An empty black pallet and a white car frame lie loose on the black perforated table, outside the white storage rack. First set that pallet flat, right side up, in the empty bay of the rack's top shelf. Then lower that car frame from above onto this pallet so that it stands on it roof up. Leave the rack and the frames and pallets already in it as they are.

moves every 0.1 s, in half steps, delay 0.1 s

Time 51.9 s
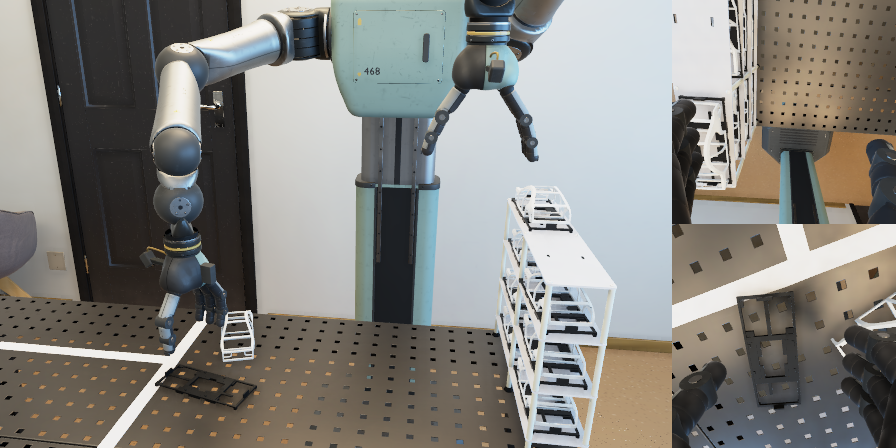C519 R442622464500600500540500592092t500445645i523554647m500554647r477554647e431520531 L558543458500600501401500515126t500576645i523426647m500426647r477426647e612459509

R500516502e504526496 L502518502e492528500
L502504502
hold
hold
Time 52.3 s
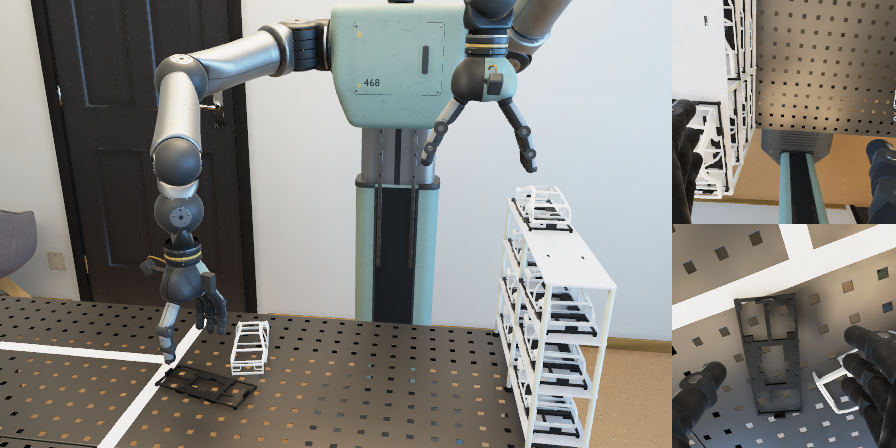C519 R442624464500600500540500592092t500445645i523554647m500554647r477554647e430523531 L558546458500600501401500515126t500576645i523426647m500426647r477426647e611462510

hold
R492512500500498500500t500501500
R482524497t500505500i500497500m500497500r500497500
R480532495i500496500m500496500r500496500
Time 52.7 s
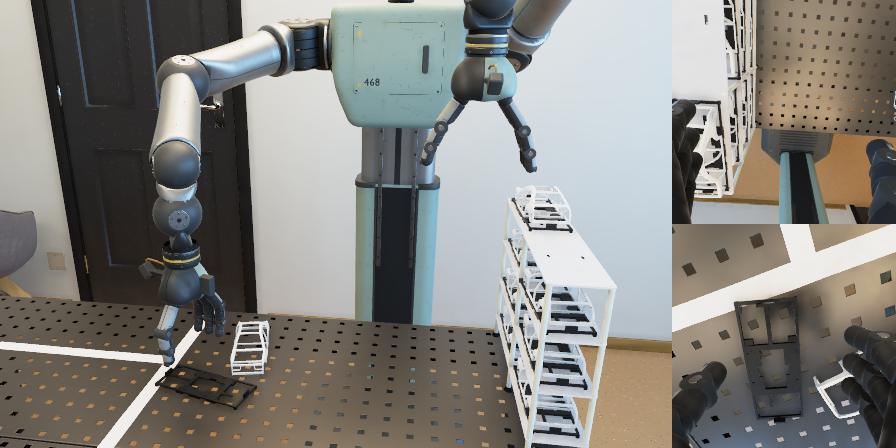C519 R440627464500600501539499592090t500446645i523554647m500554647r477554647e432524530 L558546458500600501401500515126t500576645i523426647m500426647r477426647e611462510

R482538495498498500500
R490538500i500496500m500496500r500496500
R496532502t500502500i500496500m500496500r500496500
R500526502i500496500m500496500r500496500
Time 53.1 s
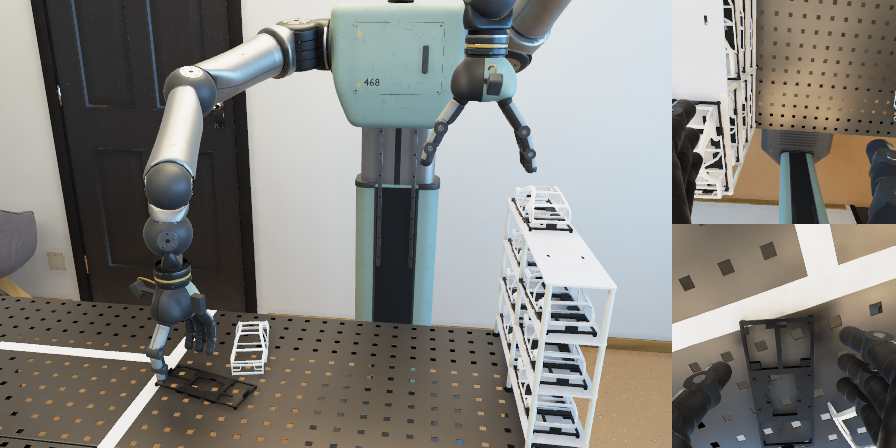C519 R437636463501600500539500592082t500449645i523549647m500549647r477549647e435529529 L558546458500600501401500515126t500576645i523426647m500426647r477426647e611462510

R500520502t500503500i500496500m500496500r500496500
R502514504t500503500i500496500m500496500r500496500
R502508502t500503500i500495500m500495500r500495500
R502502502t500503500i500495500m500495500r500495500
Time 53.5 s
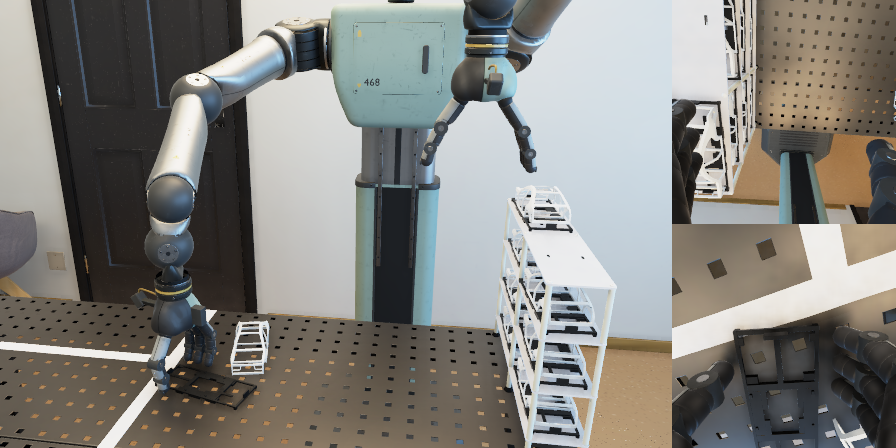C519 R437640462501600500539500592075t500452645i523544647m500544647r477544647e438532528 L558546458500600501401500515126t500576645i523426647m500426647r477426647e611462510

Rt500503500i500495500m500495500r500495500
Rt500504500i500495500m500495500r500495500
Ri500495500m500495500r500495500
Rt500505500i500495500m500495500r500495500
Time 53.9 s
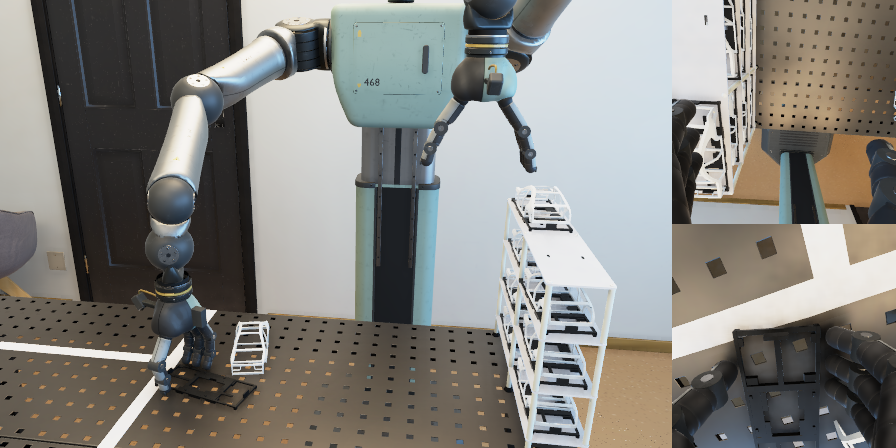C519 R437640462501600500539500592066t500455645i523539647m500539647r477539647e438532528 L558546458500600501401500515126t500576645i523426647m500426647r477426647e611462510

Rt500505500i500495500m500495500r500495500
R500496504t500505500i500495500m500495500r500495500
Rt500501500i500495500m500495500r500495500
Rt500499500i500500499m500495500r500495500
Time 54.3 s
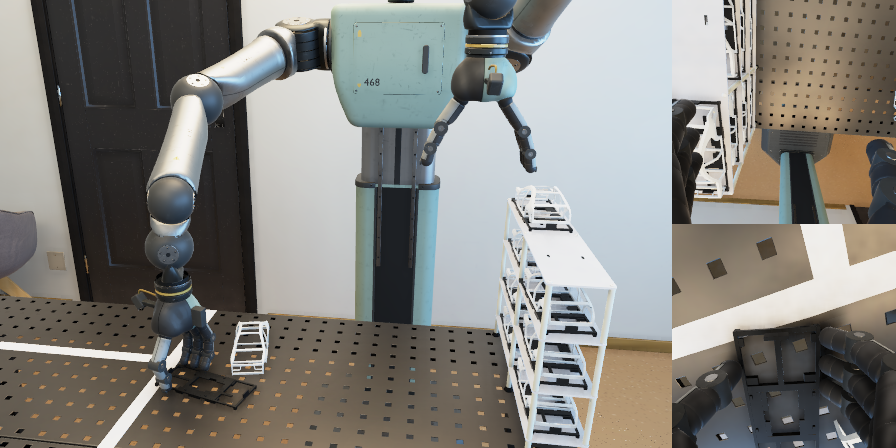C519 R437640463501600500539500592059t500458645i523534647m500534647r477534647e437532529 L558546458500600501401500515126t500576645i523426647m500426647r477426647e611462510

R502496502t500504499i500499499m500499499r500499499
Rt500507499i500498499m500499499r500499499
Rt500508499i500497500
R502498504t500506500i500497500m500497500r500497500
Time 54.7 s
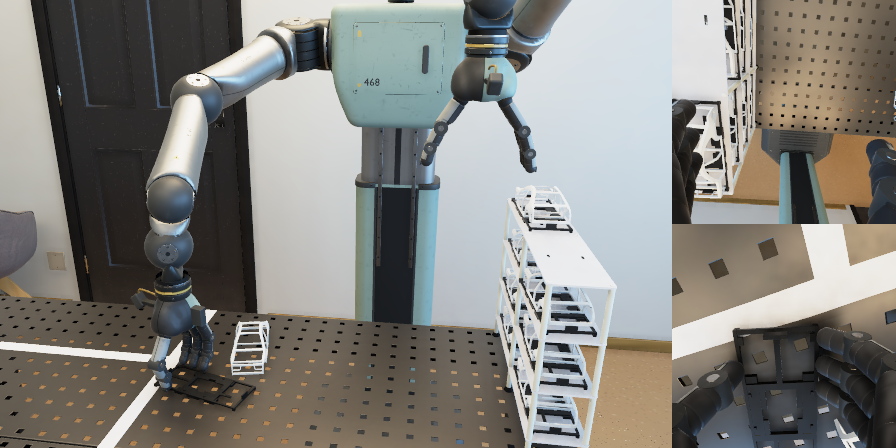C519 R437639462501600500539500592054t500461644i523533646m500533646r477533646e437531528 L558546458500600501401500515126t500576645i523426647m500426647r477426647e611462510

Rt500505500i500497500
Rt500504500i500496500m500496500r500496500
Rt500505500i500496500m500496500r500496500
Rt500505500i500495500m500495500r500495500
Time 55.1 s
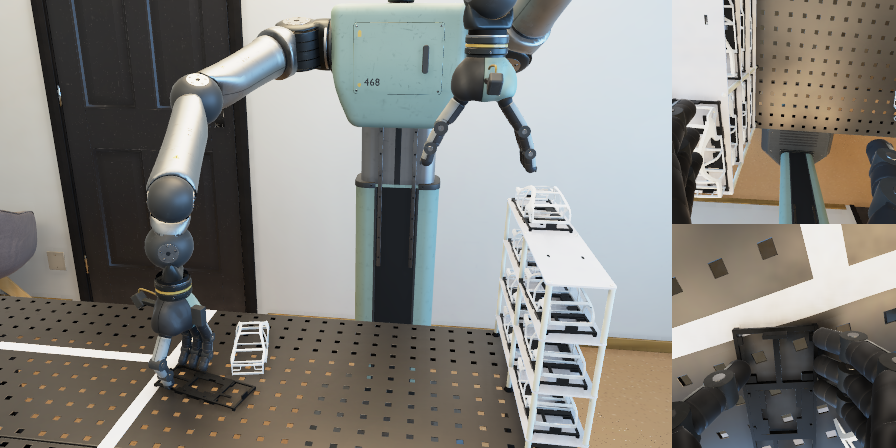C519 R437639462501600500539500592047t500465644i523530646m500530646r477530646e437531528 L558546458500600501401500515126t500576645i523426647m500426647r477426647e611462510

Rt500506499m500495499
R502498504t500507499i500496499r500496499
R502488504t500508498i500496499m500496499r500496499
R502474504t500509498i500495499
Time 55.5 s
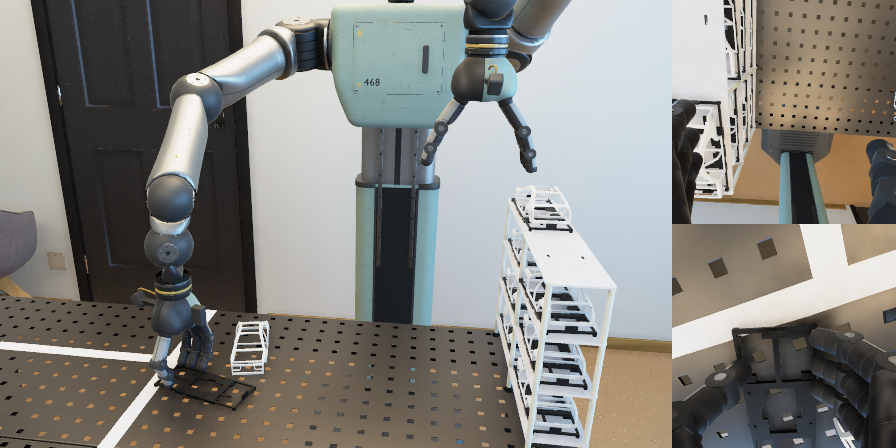C519 R437638463501600500539500592045t500465645i523528646m500528646r477528646e437531529 L558546458500600501401500515126t500576645i523426647m500426647r477426647e611462510

R506456502t500510498m500495499r500495499
R510444504t500511498i500494499
R524432503t500512498m500494499r500494499
R542428504
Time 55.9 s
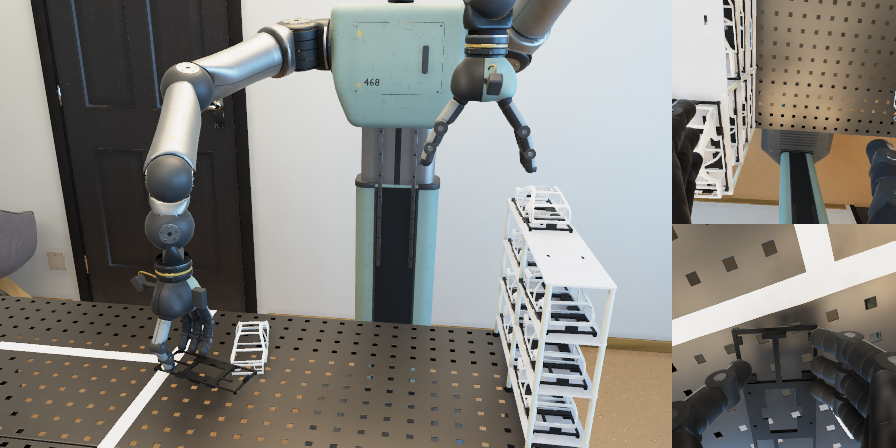C519 R440627463500600499539500592045t500465645i523528646m500528646r477528646e432524530 L558546458500600501401500515126t500576645i523426647m500426647r477426647e611462510

R566434505500506500500t500513497i500493498m500493498
R586448508500510500500t500514497i500492498r500493498e511470487
R603468511500516500500e525476479
R609484515502520500500t500516496m500492498r500492498e537488474
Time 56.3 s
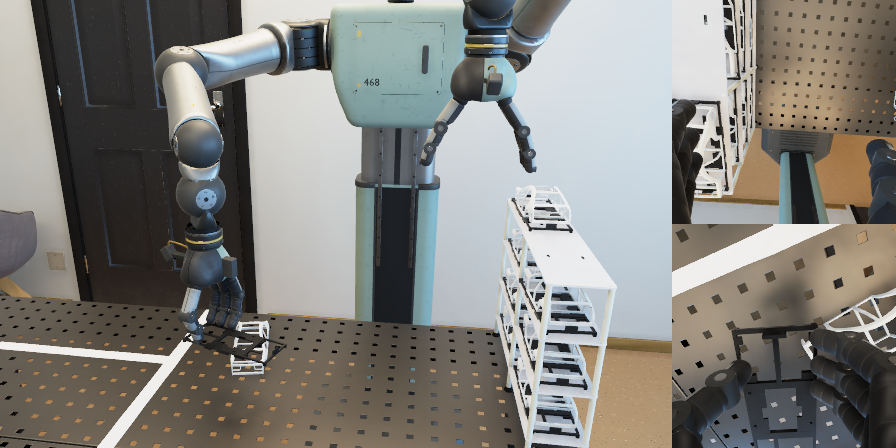C519 R457616464500600499545501589045t500465645i523528646m500528646r477528646e432518529 L558546458500600501401500515126t500576645i523426647m500426647r477426647e611462510

R609500519502522500500e545496470
R607510519500522500500t500517496i500491498m500491498r500491498e547506472
R607518519500522500500
R605524521500522500500
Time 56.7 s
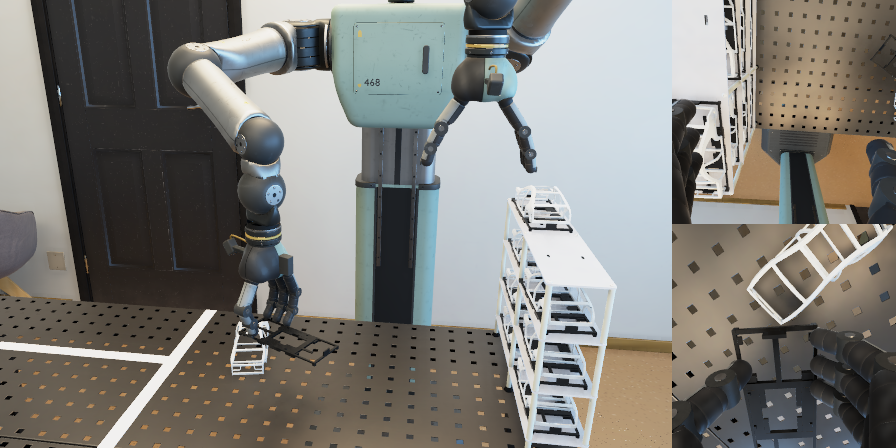C519 R481618468499600500560500580045t500465645i523528646m500528646r477528646e441519523 L558546458500600501401500515126t500576645i523426647m500426647r477426647e611462510

R601530523500522500500
R599534523500522498500
R593538524500520498500
R583542524500518500500
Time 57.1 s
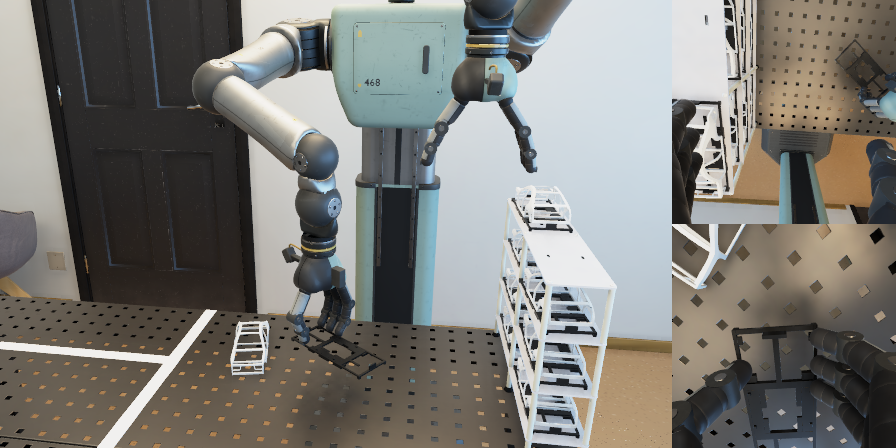C519 R502626472500600501572500569045t500465645i523528646m500528646r477528646e454527519 L558546458500600501401500515126t500576645i523426647m500426647r477426647e611462510

R567538521498516500500
R553532517498512500500
R537524512500508500500
R522516509500504500500
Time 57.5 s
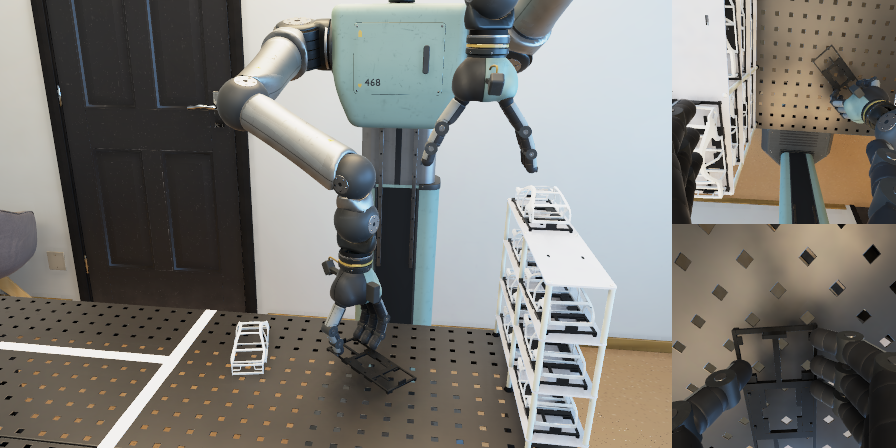C519 R515634476499600501578500562045t500465645i523528646m500528646r477528646e463533518 L558546458500600501401500515126t500576645i523426647m500426647r477426647e611462510

R510508506
hold
R500498504
hold
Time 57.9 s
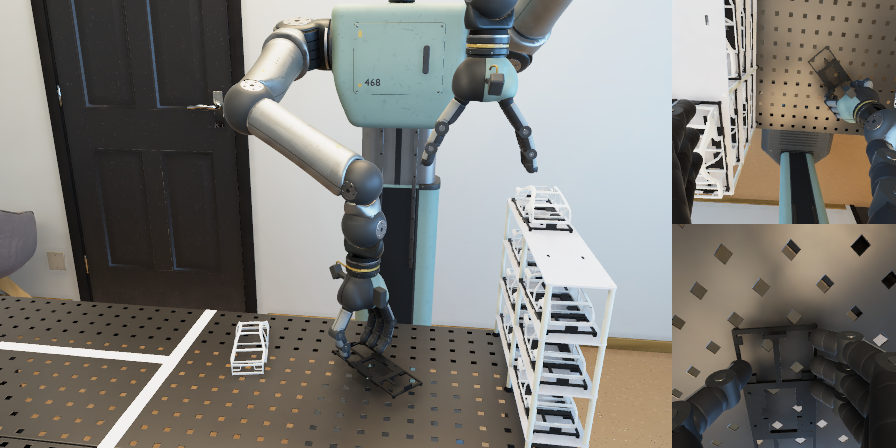C519 R516635476499600500579500562045t500465645i523528646m500528646r477528646e464534518 L558546458500600501401500515126t500576645i523426647m500426647r477426647e611462510

hold
R498506502500500498500
R498516502
R498518502500500498500
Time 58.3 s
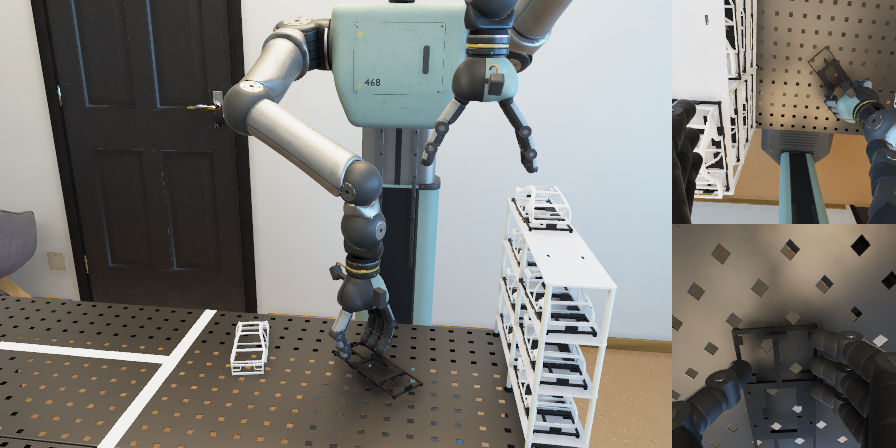C519 R516637476500600501579500562045t500465645i523528646m500528646r477528646e464535518 L558546458500600501401500515126t500576645i523426647m500426647r477426647e611462510

R500512502
R498506502
R500504502
hold
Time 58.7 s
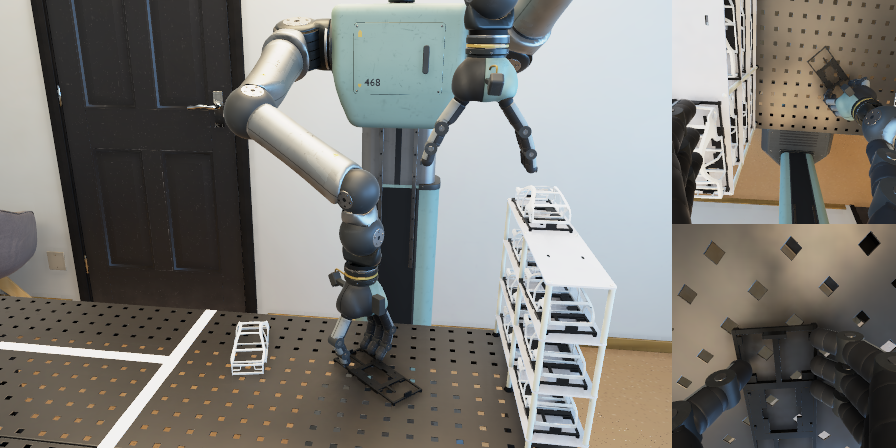C519 R516639476501600500579499562045t500465645i523528646m500528646r477528646e464536519 L558546458500600501401500515126t500576645i523426647m500426647r477426647e611462510

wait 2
R498498502t500514497i500494499m500494499r500494499 Lt500496500i500504500m500504500r500504500
R498496502t500501500i500506501m500506501r500506501 Lt500493500i500507500m500507500r500507500
Rt500485501i500520501m500520501r500520501 Lt500490500i500510500m500510500r500510500
R500494502t500479501i500521501m500521501r500524500 Lt500489500i500510500m500510500r500510500
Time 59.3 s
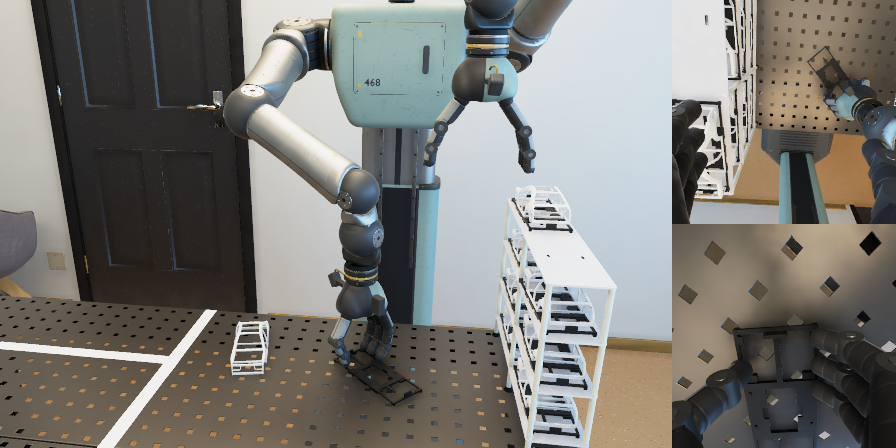C519 R516639476501600500579499562050t500465645i523534647m500533647r477533647e464536519 L558546458500600501401500515119t500569645i523433647m500433647r477433647e611462510

R500494502t500480500i500519499m500520499r500520499 Lt500490500i500511500m500511500r500511500
R500492502 Lt500492500i500510500m500510500r500510500
R498482502 Lt500494500i500504500m500504500r500504500
R498468502 Lt500497500i500499500m500499500r500499500
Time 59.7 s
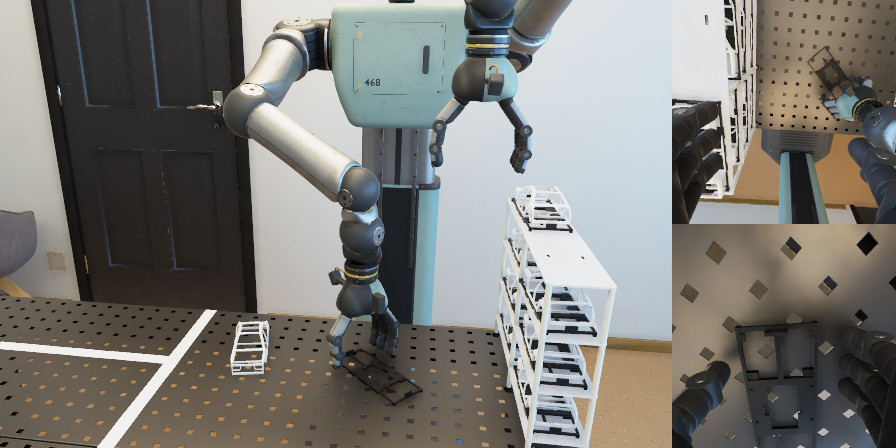C519 R516637476501600500579499562088t500447645i523552647m500553647r477552647e464535518 L558546458500600501401500515097t500559646i523444647m500444647r477444647e611462510

R492450504i500501500 Lt500497501i500504500m500504500r500504500
R482438509500502500500e470460497 L498502504t500504500i500501500m500501500r500501500
R459432514500512500500e450448502 L488518505500494500500t500500499i500502500m500502500r500502500e486504495
R433436521502524500500e434436509 L474536507500488500500t500498499e478508491
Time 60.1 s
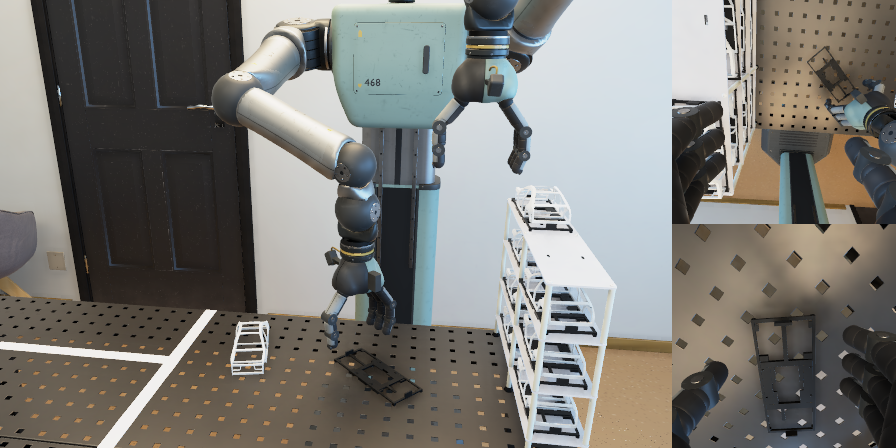C519 R512625477501600500581500559090t500446645i523553647m500553646r477553646e456527518 L557548458500600501401500513097t500560646i523445647m500445647r477445647e611462510

R411452528502532500500e421442520 L460558510500482500500t500487500i500506500m500506500r500506500e473526481
R400472535500534500500e414468534 L452574510498478500500t500499500i500501500m500501500r500501500
R396490535500536500500 L452582508498474500500t500497500i500501500m500501500r500501500
R397500533502536500500 L454584508500472500500t500503500i500498500m500498500r500498500
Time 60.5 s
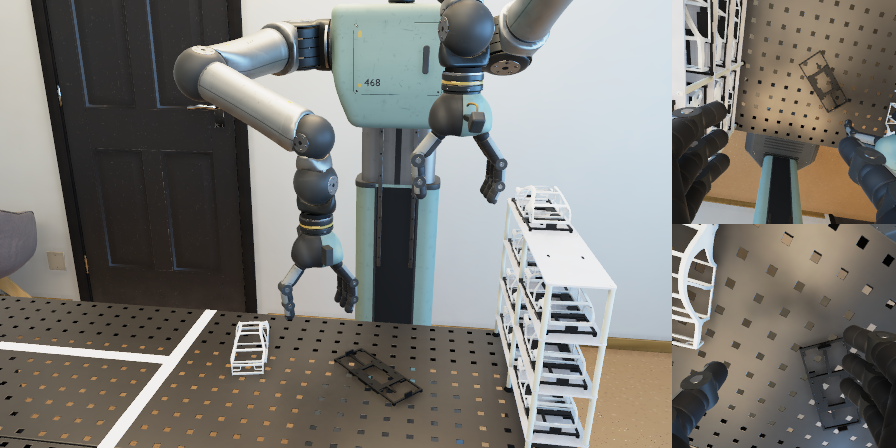C519 R490618484501600499593500536090t500446645i523553647m500553646r477553646e436518526 L548563460500600500400500497089t500554646i523448647m500448647r477448647e605470505

R403512533502534502500 L456586510500472500500
R407516531500532502500 L456590510498474502500
R423516528500526502500 L460588508498474502500
R437516523500522502500 L462590508498472500500
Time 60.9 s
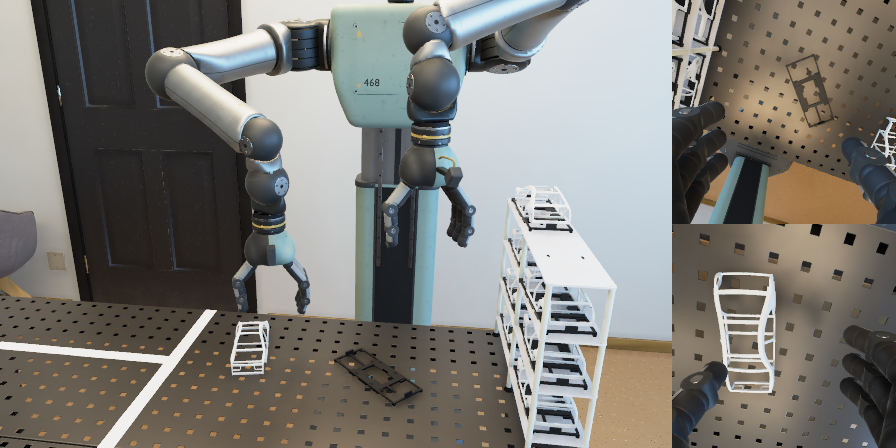C519 R470621490500600500599500513090t500446645i523553647m500553646r477553646e422520537 L538583461500600501403500476091t500555646i523447647m500447647r477447647e597483499

R457512516500514500500 L464590508498472500500t500500499
R473510511e489500513 L468594508500474500500
R488504507 L470594505500474502500
L474592505498474502500
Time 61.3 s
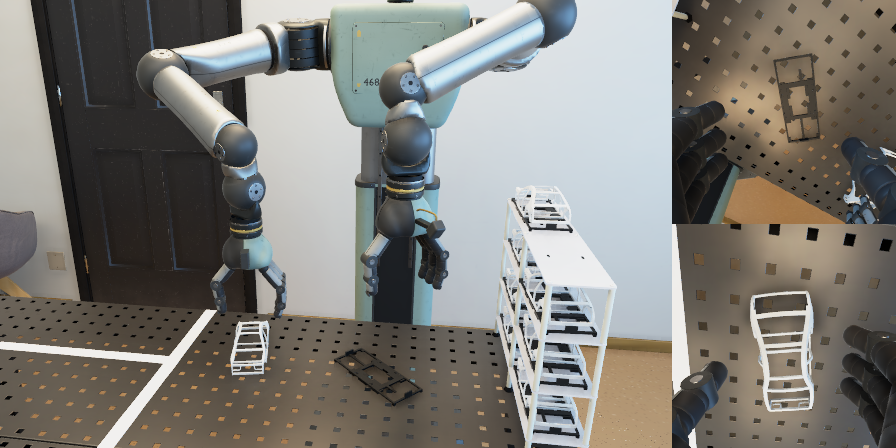C519 R463624492500600500600500507090t500446645i523553647m500553646r477553646e418520542 L530604463500600501410501457091t500555645i523447647m500447647r477447647e588498497

R502498502 L480586507498474500500
L482580507498476500500
L486566505498484502500
L492554502500490502500
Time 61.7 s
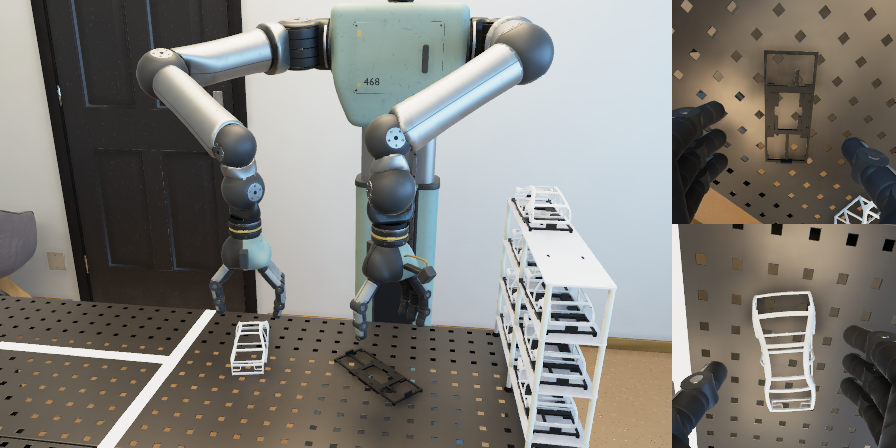C519 R463624492500600500600500507090t500446645i523553647m500553646r477553646e418520542 L525621463500600500418500442091t500555645i523447647m500447647r477447647e581512497

L498538502500494500500
L498526502
L500512502
L502502502
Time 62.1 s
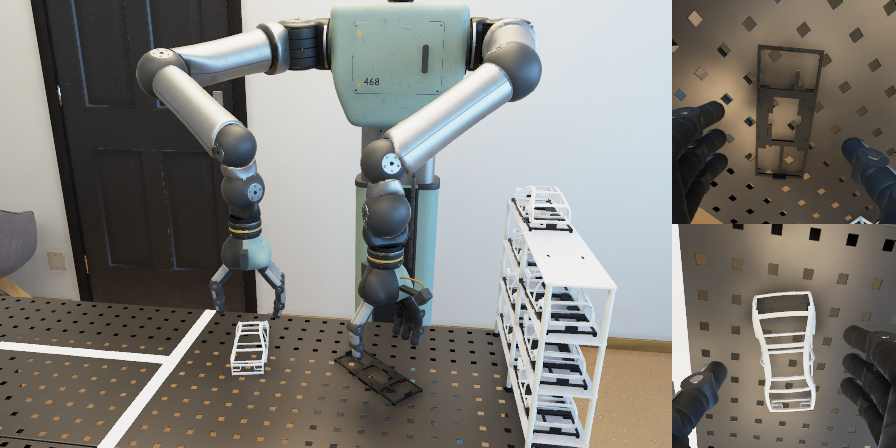C519 R463624492500600500600500507090t500446645i523553647m500553646r477553646e418520542 L524628463500600500420500440091t500555645i523447647m500447647r477447647e579516498

hold
hold
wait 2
L504496504
hold
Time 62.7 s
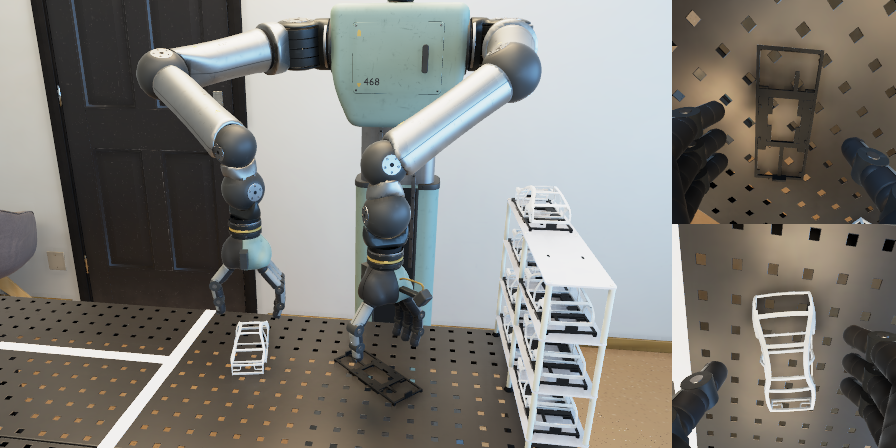C519 R463624492500600500600500507090t500446645i523553647m500553646r477553646e418520541 L525628464500600500420500440091t500555645i523447647m500447647r477447647e579516498

hold
hold
R502508490t500504500i500496500m500496500r500496500
R503520478t500506500i500495500m500494500r500494500
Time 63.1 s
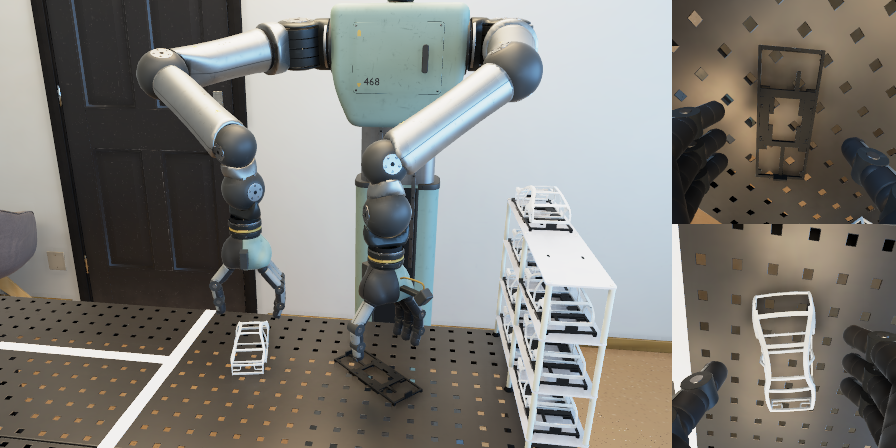C519 R463624491500600500600500507089t500446645i523552647m500553646r477552646e419521541 L525628464500600500420500440091t500555645i523447647m500447647r477447647e579516498

R505532476t500505500i500495500
R505536480500500500500i500495500m500494500r500494500
R503536488i500495500m500494500r500495500
R502534496t500502500i500495500
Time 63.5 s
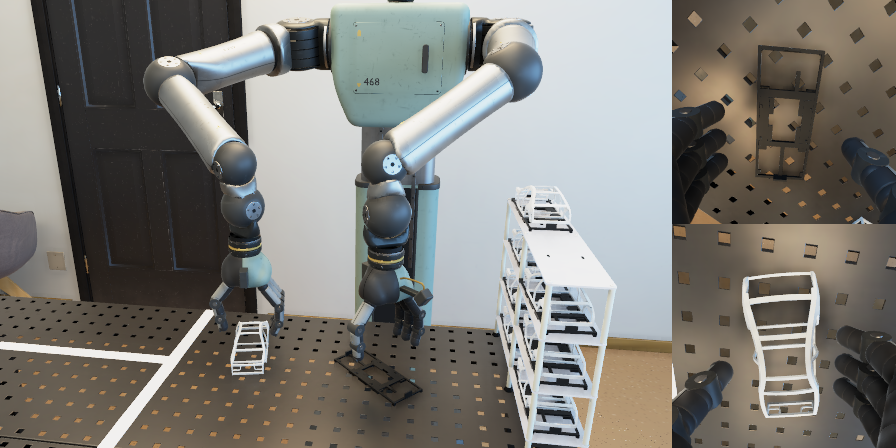C519 R464632487500600501600500507078t500450645i523546647m500546646r477545646e424525537 L525628464500600500420500440091t500555645i523447647m500447647r477447647e579516498

R502528500t500503500
R502522502t500504500
R502514500t500504500
R502508500t500502500i500498500m500498500r500498500
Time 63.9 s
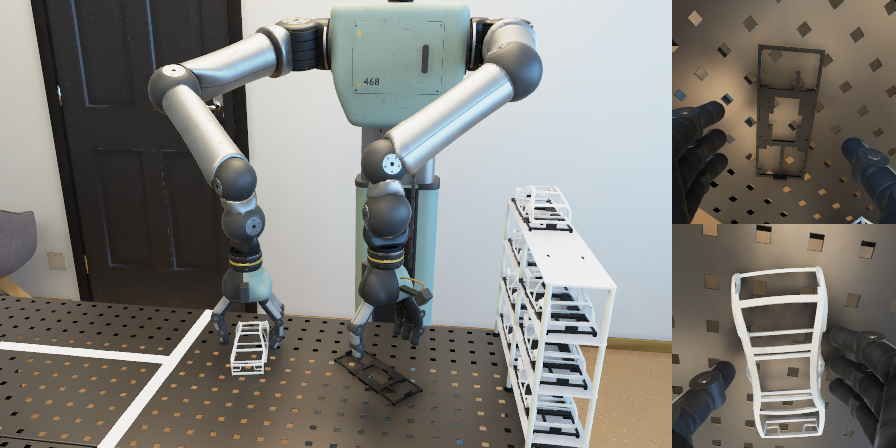C519 R464638486500600501600500507072t500453645i523543647m500543646r477544646e425528537 L525628464500600500420500440091t500555645i523447647m500447647r477447647e579516498

R502502502t500501500i500499500m500500501r500499500
Rt500501500m500499500
Ri500501500m500501500
R502498502
Rt500510500m500494500
Rt500508501m500497501
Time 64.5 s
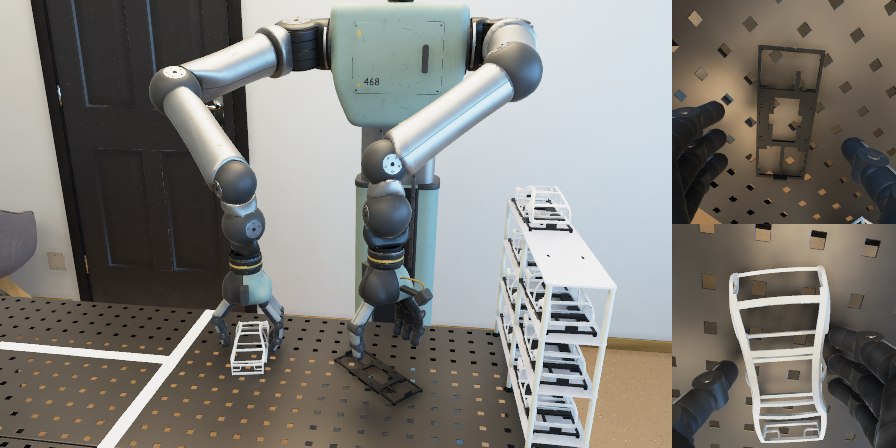C519 R464638486500600500600500507071t500455645i523543647m500543647r477543646e425529537 L525628464500600500420500440091t500555645i523447647m500447647r477447647e579516498

Rt500505502
Rt500504502m500497501
Rt500503502m500497501
Rt500504502m500497501
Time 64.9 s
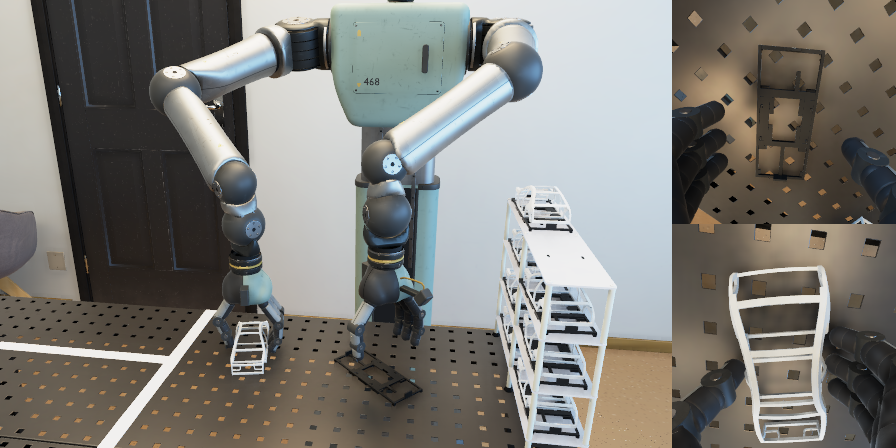C519 R464638486500600500600500507060t500461647i523543647m500539648r477543646e425529537 L525628464500600500420500440091t500555645i523447647m500447647r477447647e579516498

Rt500505501m500497501
Rt500506501m500497501
Rm500497501
hold
Rm500495500
Rt500503500
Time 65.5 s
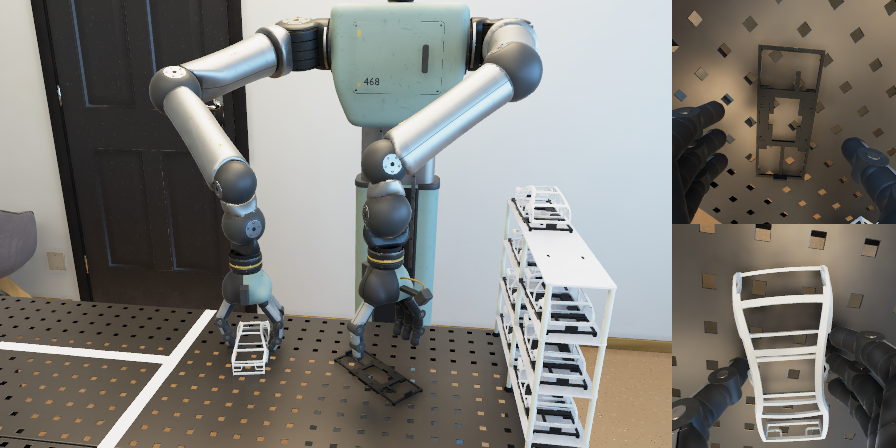C519 R464638486500600500600500507059t500464648i523543647m500541649r477543646e425528537 L525628464500600500420500440091t500555645i523447647m500447647r477447647e579516498

hold
L502498504t500498500i500501500m500501500r500501500
L497508512t500495500i500504500m500504500r500504500
L489520519t500495500
L487530523i500504500m500504500r500504500
L491536520t500497500i500504500m500504500r500504500
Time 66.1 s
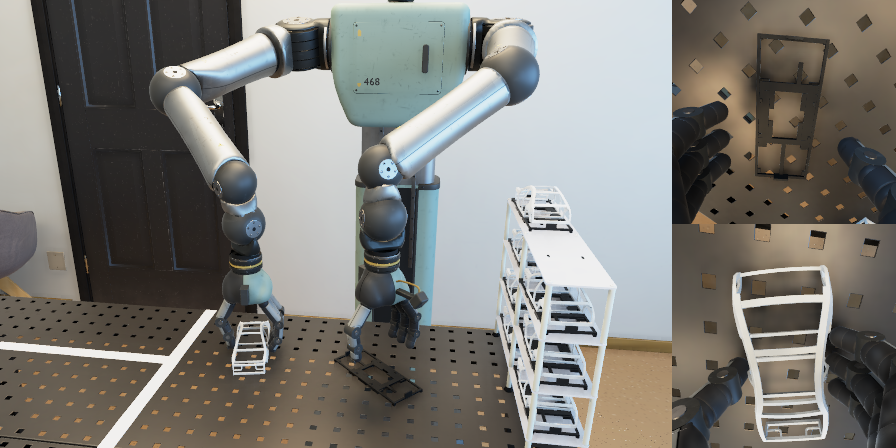C519 R464638486500600500600500507059t500464649i523543647m500541649r477543646e425528537 L523632467500600500420500440083t500551645i523450647m500450647r477450647e577519499

L493536514i500504500m500504500r500504500
L496532508t500498500i500504500m500504500r500504500
L500526504t500497500i500504500m500504500r500504500
L502522504t500496500i500505500m500505500r500505500
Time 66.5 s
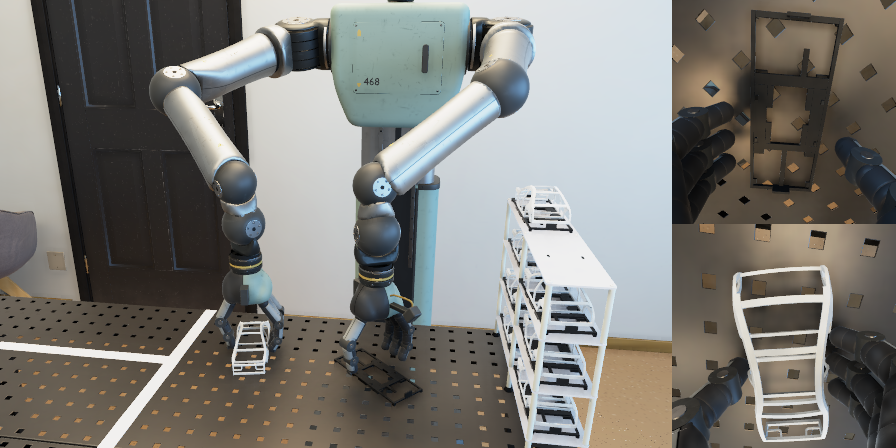C519 R464638486500600500600500507059t500464649i523543647m500541649r477543646e425528537 L521639469500600500420500440077t500549645i523454647m500454647r477454647e575524500

L502514502i500505500m500505500r500505500
L502510502t500496500i500505500m500505500r500505500
Lt500496500i500505500m500505500r500505500
L502500502i500505500m500505500r500505500
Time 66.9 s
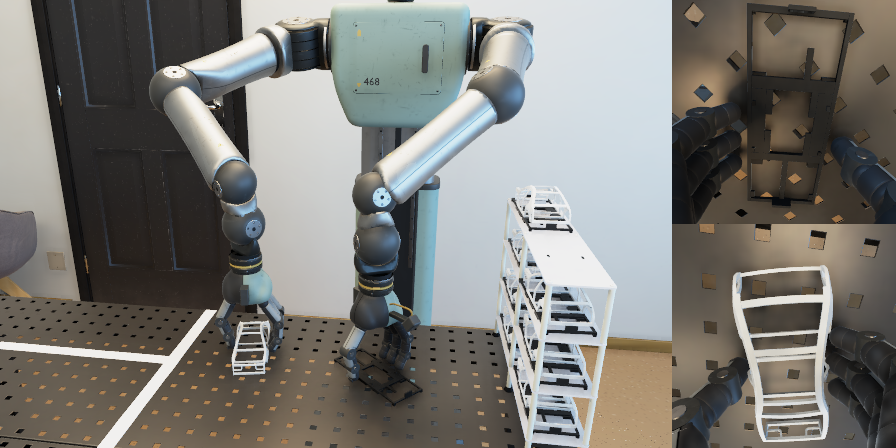C519 R464638486500600500600500507059t500464649i523543647m500541649r477543646e425528537 L521642469500600500420500440068t500546645i523460647m500460647r477460647e574526501

Lt500495500i500505500m500505500r500505500
Lt500495500i500505500m500505500r500505500
Lt500495500i500505500m500505500r500505500
L502496502t500500501i500505500m500505500r500505500
Lt500496500i500502500m500502500r500502500
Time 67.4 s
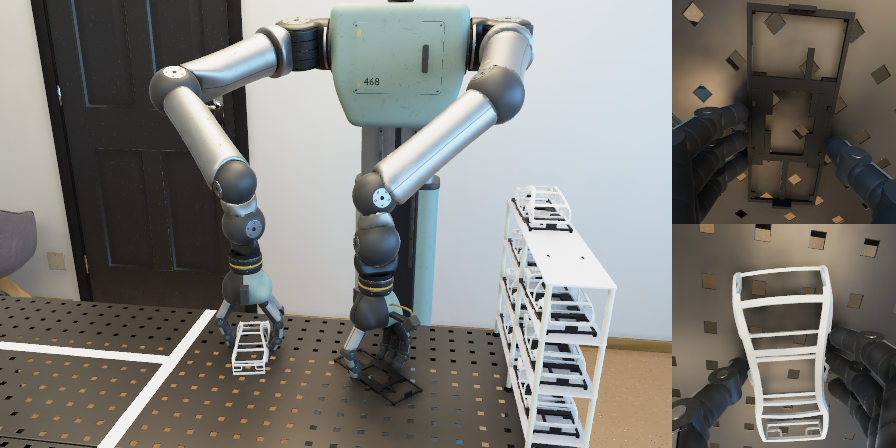C519 R464638486500600500600500507059t500464649i523543647m500541649r477543646e425528537 L521642469500600500420500440059t500542645i523465647m500465647r477465647e574526501

Lt500494499
Lt500492499i500502499m500502499r500502499
L504498502i500503499m500503499r500503499
Li500504499m500504499r500504499
Lt500495500
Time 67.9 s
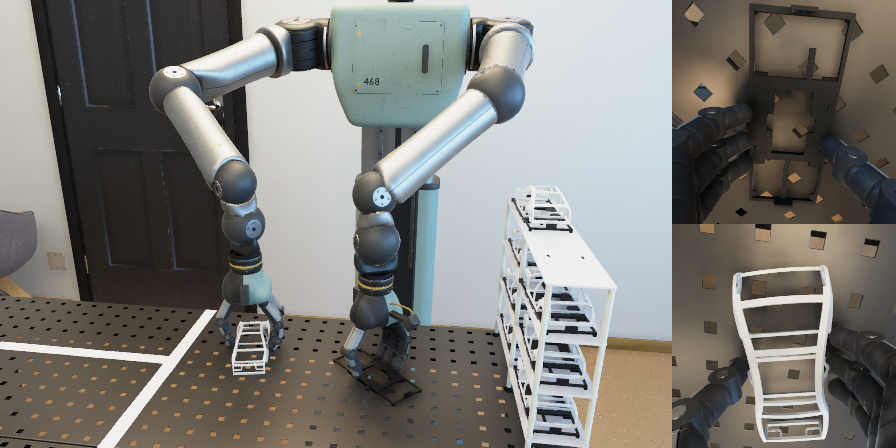C519 R464638486500600500600500507059t500464649i523543647m500541649r477543646e425528537 L521642469500600500420500440051t500537644i523468646m500468646r477468646e574526501

Lt500495500i500504500m500504500r500504500
Lt500494500i500504500m500504500r500504500
Lt500493499i500504500m500505500r500505500
Lt500493499i500504500
R502498502 L502498502t500492498
R504488502500496500500 L502488502t500491498i500504499m500504499r500504499
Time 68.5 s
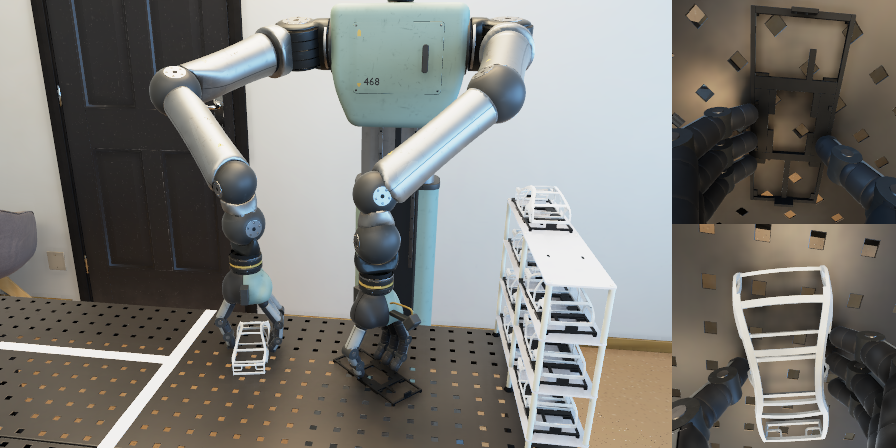C519 R464638486500600500600500507059t500464649i523543647m500541649r477543646e425528537 L521641469500600500420500440045t500534645i523472647m500471646r477471646e574526501

R506478500500490500500 L502472500t500490498i500505499m500505499r500505499
R510472500500478500500 L506452496498504500500t500489498
R514470499500468500500 L508436492500508500500
R520474499500464500500e509478486 L513422485500516500500t500487497i500506498m500506498r500506498
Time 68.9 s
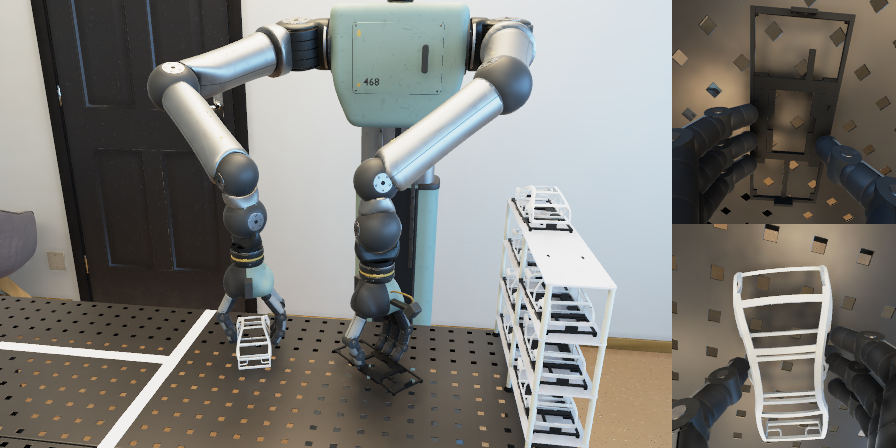C519 R465633486500600501597499522059t500464649i523543647m500541649r477543646e425525536 L522632467500600500418500442045t500534645i523471647m500471647r477471647e577519499

R524478497500464500500 L517410477500524500500
R526480497500464500500 L523402473500528500500t500486496i500507498m500507498r500507498
R528482497500464500500 L526396467500530500500t500485496i500508498m500508498r500508498
R526486497500464500500 L533400468502530500500
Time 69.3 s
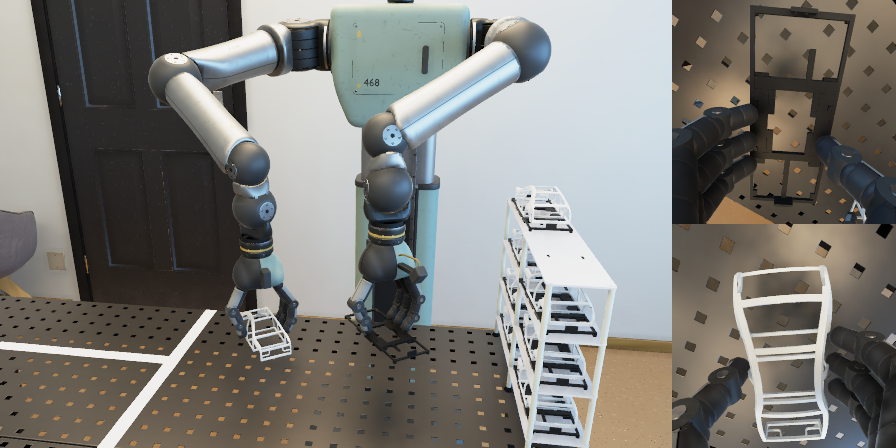C519 R471629485500600501587499548059t500464649i523543647m500541649r477543646e427522533 L526611461500600499408500460045t500534644i523471646m500471646r477471646e583504497

R528488497500464500500 L534404466502530500500t500483496i500509498m500509498r500509498
R530490497498464500500 L538402464500530500500
R530492497498464500500 L542404464500530500500
R530492497500464500500 L548406464500530500500
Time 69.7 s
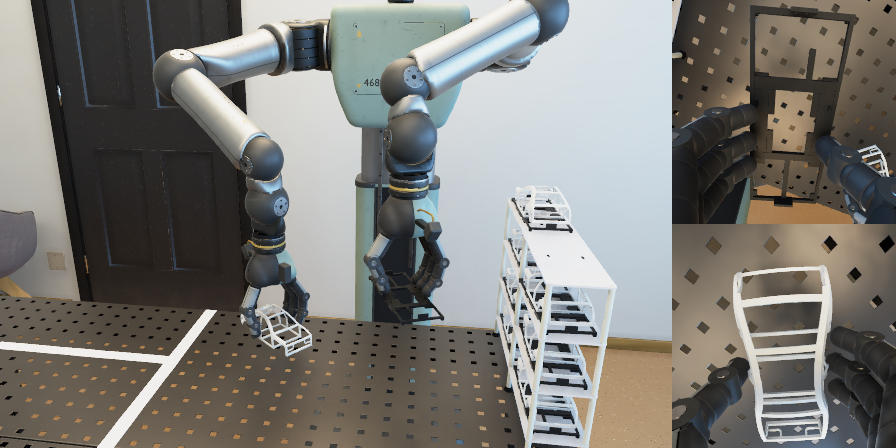C519 R476627484500600500571500571059t500464649i523543647m500541649r477543646e431520530 L534590452500600500402500482045t500534645i523471646m500471646r477471646e588489498

R530494497500466500500 L552410465502530500500
R532494496500464500500 L558412463500532500500
R530496497500464500500e525490483 L564416465500530500500
R530498497498464500500e525490483 L573426468500524500500
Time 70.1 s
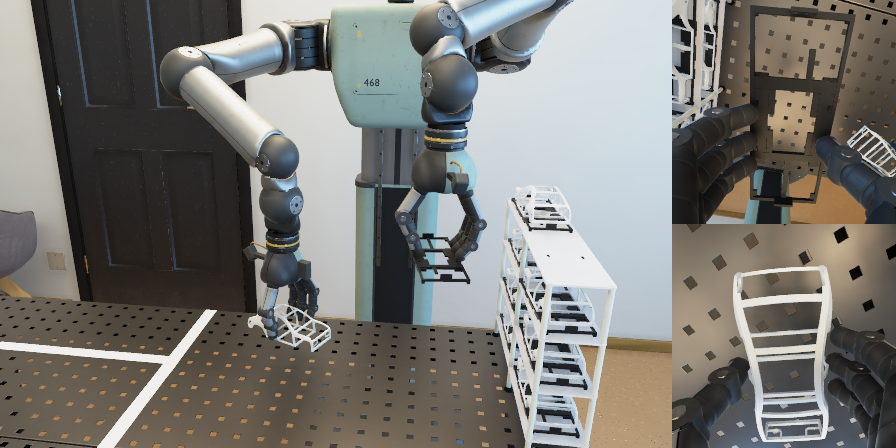C519 R483627483501600500549500587059t500464649i523543647m500541649r477543646e435518527 L546572444500600500400500505045t500534645i523471646m500471646r477471646e594478501

R530498497498464500500 L581432468500518500500
R530498497500464500500 L591444472
R530500497500464500500 L595458475
R530502497500464500500 L597478479
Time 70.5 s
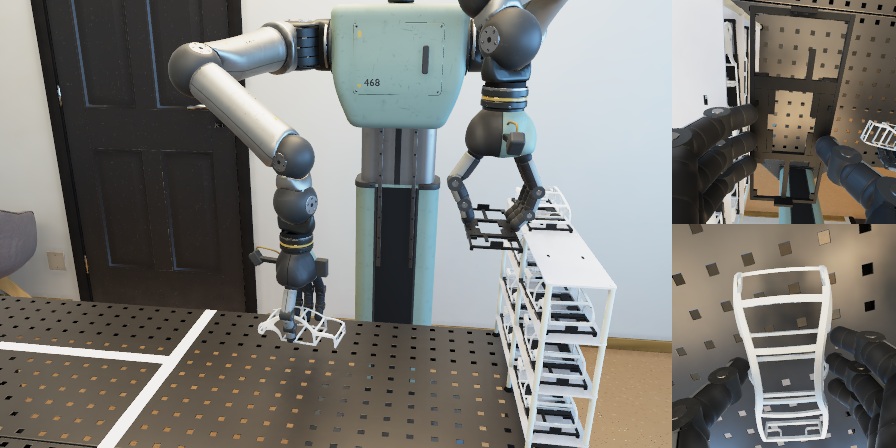C519 R489627482501600500524500597059t500464649i523543647m500541649r477543646e440517524 L565560437499600500401499513045t500534645i523471646m500471646r477471646e602471504

R530502497500464500500 L595494485
R528504497498464500500 L582508492
R528504499498464500500 L562516497500502500500e530520493
R526506499500464500500 L542516500
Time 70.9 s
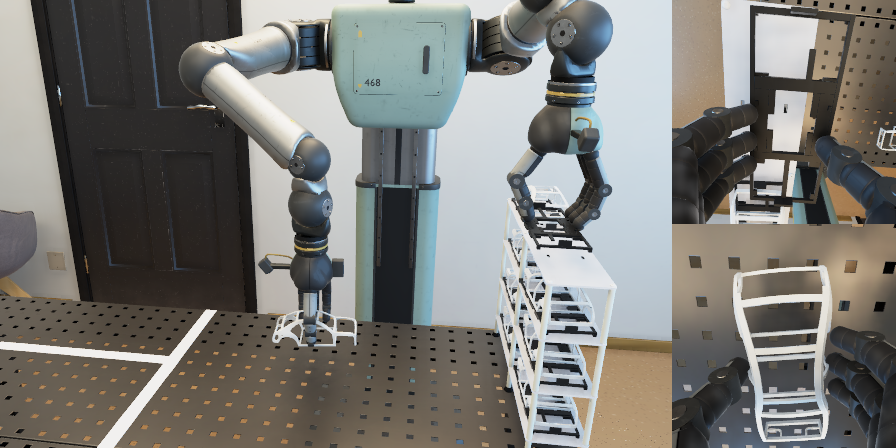C519 R495628480500600499496501600059t500464649i523543647m500541649r477543646e446517521 L583561434499600500401499514045t500534645i523471646m500471646r477471646e611472504

R528506497500464500500 L528512501500500498500
R526508497500464500500 L512506503
R524510497498464500500
R524512499498464500500
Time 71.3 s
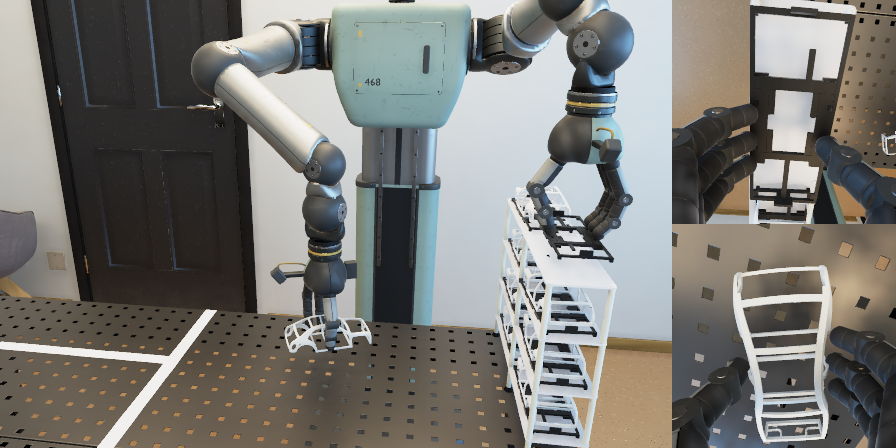C519 R501630479500600499469501595059t500464649i523543647m500541649r477543646e452517518 L587563434500600500401500514045t500534645i523471646m500471646r477471646e613473504

R524512499500466500500
R522512499500472500500 L500498504
R520514499500478500500
hold
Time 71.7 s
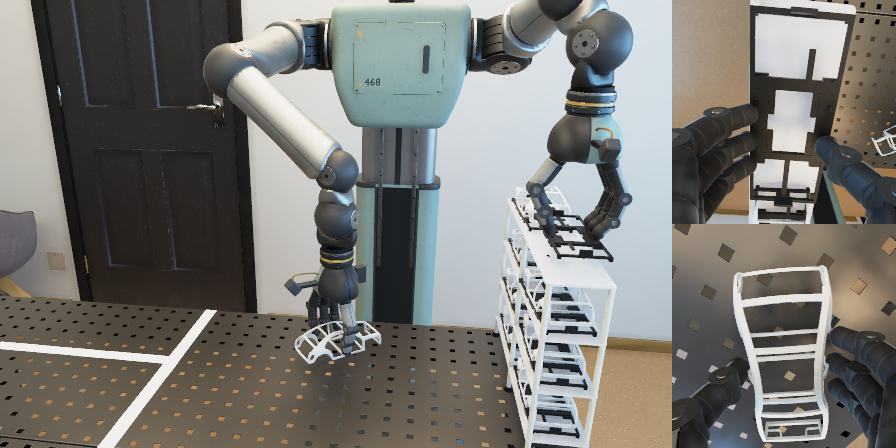C519 R506633479500600499449501586059t500464649i523543647m500541649r477543646e458518516 L587562434500600500401500514045t500534645i523471646m500471646r477471646e613473504

R502502502498496500500
hold
hold
hold
